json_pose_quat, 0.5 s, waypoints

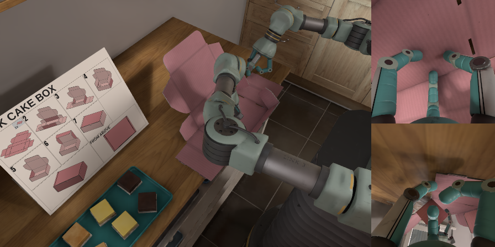R 582 -250 877, 15 50 -85, -90 42 9, 9, tips 0 0 147, 16 9 109, -16 9 108. L 539 26 878, 0 0 -100, -2 100 0, 41, tips 0 28 147, 25 -15 147, -24 -14 146. Base. Camera 246 633 1686, 37 -50 -78, -80 -61 1
{"right": {"position": [0.582, -0.250, 0.877], "rotation": [0.205, -0.508, 0.817, 0.181], "gripper": 0.009, "thumb": [0.000, 0.000, 0.147], "index": [0.016, 0.009, 0.109], "middle": [-0.016, 0.009, 0.108]}, "left": {"position": [0.539, 0.026, 0.878], "rotation": [0.001, 0.011, -1.000, 0.002], "gripper": 0.041, "thumb": [0.000, 0.028, 0.147], "index": [0.025, -0.015, 0.147], "middle": [-0.024, -0.014, 0.146]}, "base": [0.000, 0.000, 0.000]}

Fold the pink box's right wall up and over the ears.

{"right": {"position": [0.582, -0.257, 0.912], "rotation": [0.206, -0.461, 0.826, 0.251], "thumb": [0.000, 0.000, 0.146], "middle": [-0.017, 0.009, 0.108]}, "left": {"position": [0.539, 0.025, 0.867], "gripper": 0.040, "index": [0.023, -0.016, 0.147], "middle": [-0.024, -0.014, 0.147]}}
